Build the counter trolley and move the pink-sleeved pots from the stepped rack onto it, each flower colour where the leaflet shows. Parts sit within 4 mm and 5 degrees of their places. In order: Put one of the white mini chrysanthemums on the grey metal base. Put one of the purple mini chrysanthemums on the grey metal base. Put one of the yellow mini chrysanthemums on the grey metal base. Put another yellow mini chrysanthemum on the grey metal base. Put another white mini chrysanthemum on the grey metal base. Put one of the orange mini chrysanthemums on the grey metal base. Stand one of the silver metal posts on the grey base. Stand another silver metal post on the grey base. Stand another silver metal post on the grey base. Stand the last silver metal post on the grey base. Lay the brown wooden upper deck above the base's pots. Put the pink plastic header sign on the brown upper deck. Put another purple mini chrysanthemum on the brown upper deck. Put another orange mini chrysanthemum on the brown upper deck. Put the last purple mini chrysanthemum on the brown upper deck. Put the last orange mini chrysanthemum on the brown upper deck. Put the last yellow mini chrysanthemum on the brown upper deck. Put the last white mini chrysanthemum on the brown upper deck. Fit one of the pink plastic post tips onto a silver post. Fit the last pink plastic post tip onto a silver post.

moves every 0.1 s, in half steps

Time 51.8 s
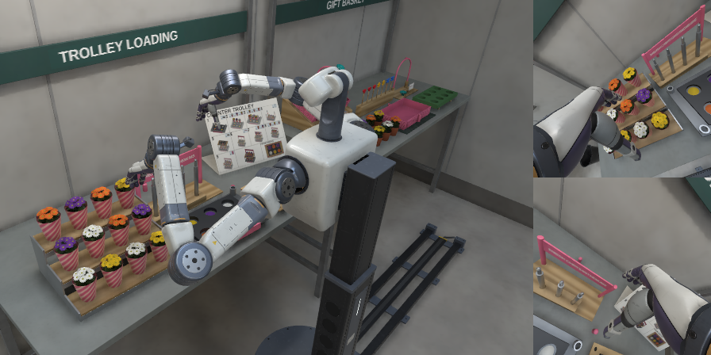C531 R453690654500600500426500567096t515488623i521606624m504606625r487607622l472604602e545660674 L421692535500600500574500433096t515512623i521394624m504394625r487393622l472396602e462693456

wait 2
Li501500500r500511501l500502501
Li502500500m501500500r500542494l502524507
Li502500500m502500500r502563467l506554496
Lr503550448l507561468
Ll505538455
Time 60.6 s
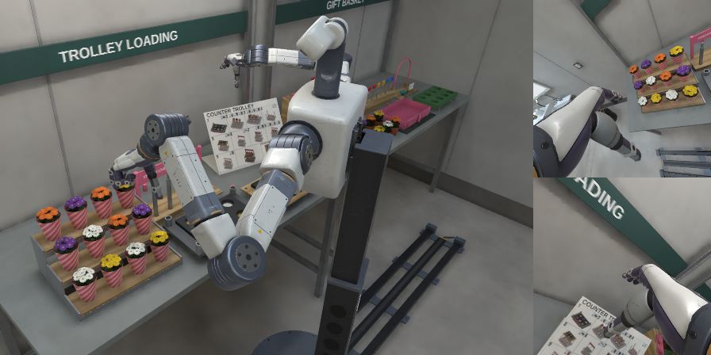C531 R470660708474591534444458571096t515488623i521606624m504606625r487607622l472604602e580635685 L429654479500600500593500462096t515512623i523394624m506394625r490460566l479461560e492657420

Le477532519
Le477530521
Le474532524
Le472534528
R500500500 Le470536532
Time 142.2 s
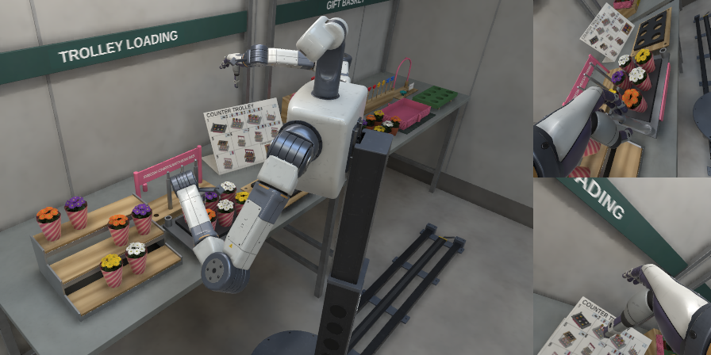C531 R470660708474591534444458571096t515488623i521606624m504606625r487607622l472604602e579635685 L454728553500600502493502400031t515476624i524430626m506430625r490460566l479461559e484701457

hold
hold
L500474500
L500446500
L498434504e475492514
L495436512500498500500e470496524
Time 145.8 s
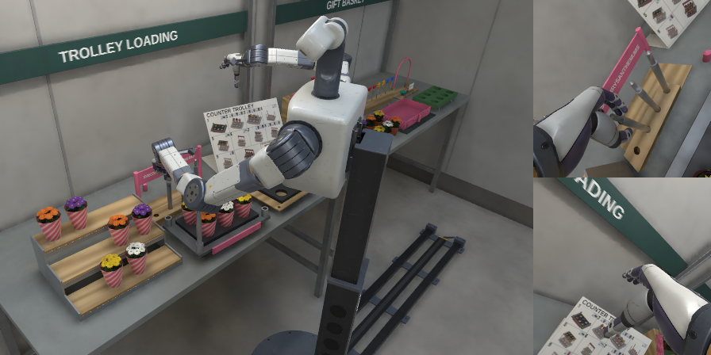C531 R470660708474591534444458571096t515488623i521606624m504606625r487607622l472604602e579635685 L417738620500600500528500404030t515476624i524431626m507430625r490460566l479461559e463690526

hold
L500500500t500496500i500506500m500505500
Lt500497500i500506500m500505500
Lt500497500i500506500m500505500
Lt500497500i500506500m500505500
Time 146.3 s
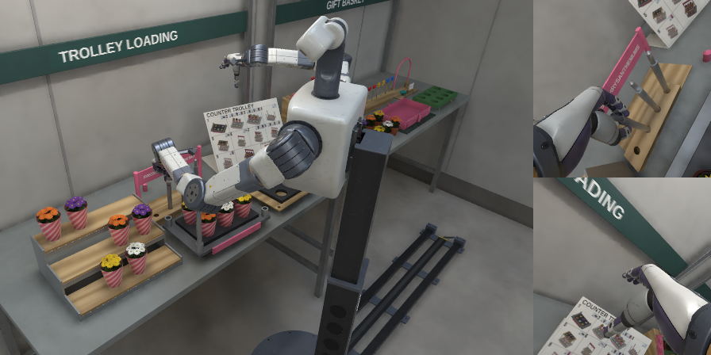C531 R470660708474591534444458571096t515488623i521606624m504606625r487607622l472604602e579635685 L417738620500600500528500404015t515470624i524441626m507439625r490460566l479461559e463690526

Lt500496500i500506500m500505500
Lt500496500m500505500
Lt500499500i500503499m500501500
Lt501493498i499504498m499503498r500500499
Lt501486496i498507497m499505497r500500497l500500498
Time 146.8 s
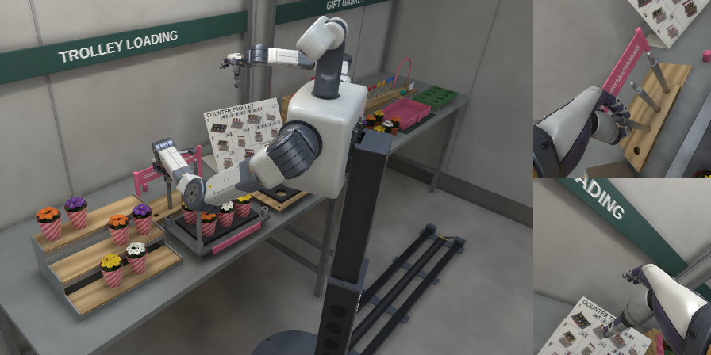C531 R470660708474591534444458571096t515488623i521606624m504606625r487607622l472604602e579635685 L417738620500600500528500404012t515470625i524444626m507442626r490460566l479461559e463690526

Lt502482494i498508497m499508496
Lr500500497l501500497
Lt502483495i498510497r500500498
Ll501501498
Ll501501498
hold
Li498509496
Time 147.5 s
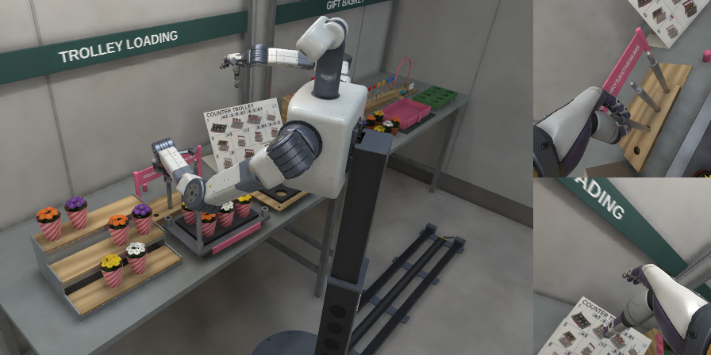C531 R470660708474591534444458571096t515488623i521606624m504606625r487607622l472604602e579635685 L417738620500600500528500404009t515468624i524445626m506442625r490460561l480462555e463690526

hold
hold
hold
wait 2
L500476500
L500448500
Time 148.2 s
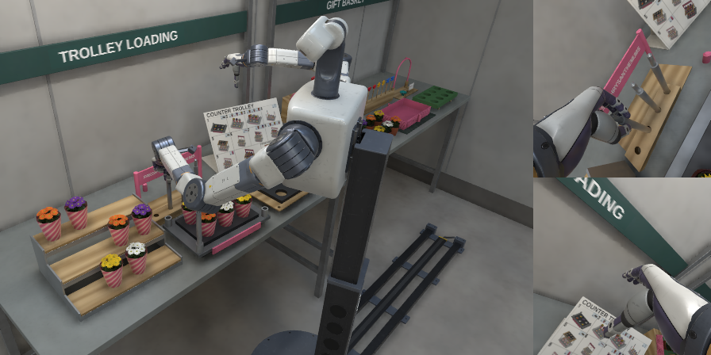C531 R470660708474591534444458571096t515488623i521606624m504606625r487607622l472604602e579635685 L417735620500600500528500404009t515468624i524445626m506442625r490460561l480462554e463690526

L500422500
L500408500
L500402500
L500408500
L500428500
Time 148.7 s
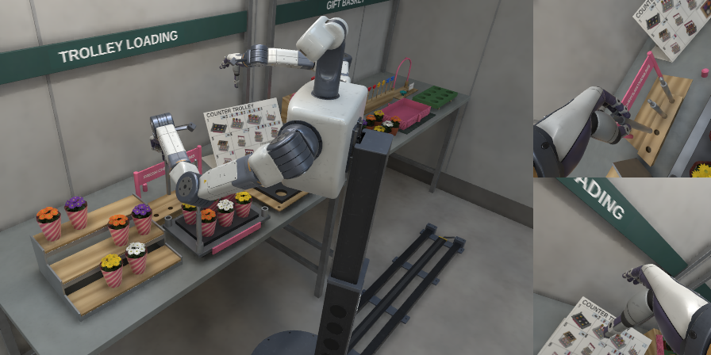C531 R470660708474591534444458571096t515488623i521606624m504606625r487607622l472604602e579635685 L417712620500600500528500404009t515468624i524445626m506442625r490460561l480462554e458684525

L500448500
L500476500
hold
hold
L503494478
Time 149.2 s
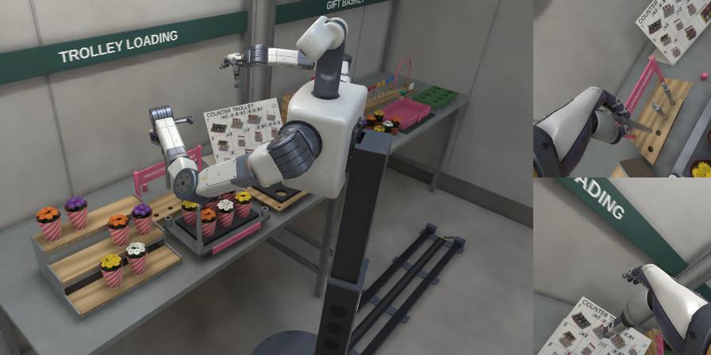C531 R470660708474591534444458571096t515488623i521606624m504606625r487607622l472604602e579635685 L417707620500600500528500404009t515468624i524445626m506442625r490460561l480462554e456682526

L507488454
L510486429
L511486413
L512494405
L514504407e501522416
